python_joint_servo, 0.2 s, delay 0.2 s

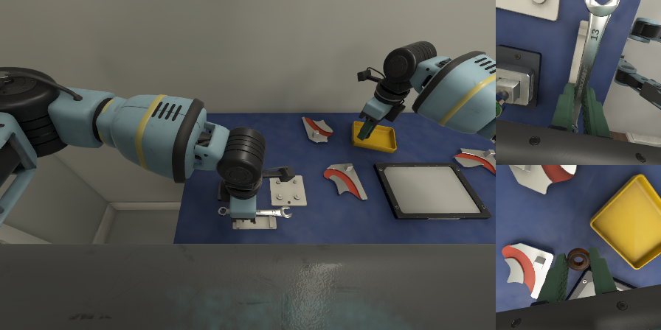R joints 84 43 -72 73 76 -91 -13, 562 -338 94, 0 0 -100, 65 -76 0, 27. L joints 99 15 -104 113 80 -77 9, 330 8 67, 0 0 -100, -100 1 0, 12. Torso joints 496. Base. Head 0 54. Camera 115 0 551, 59 0 -81, 0 -100 0
right.servo_j([1.474, 0.743, -1.256, 1.268, 1.321, -1.590, -0.224])
right.gripper.move(0.027)
left.servo_j([1.720, 0.256, -1.819, 1.964, 1.403, -1.351, 0.152])
left.gripper.move(0.012)
torso.move(0.496)
base.move(0.000, 0.000, 0.000)
head.move(0.000, 0.944)

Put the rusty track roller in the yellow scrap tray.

right.servo_j([1.495, 0.686, -1.274, 1.035, 1.325, -1.543, -0.244])
right.gripper.move(0.021)
left.servo_j([1.691, 0.249, -1.840, 1.944, 1.370, -1.332, 0.149])
left.gripper.move(0.000)
head.move(0.000, 0.943)
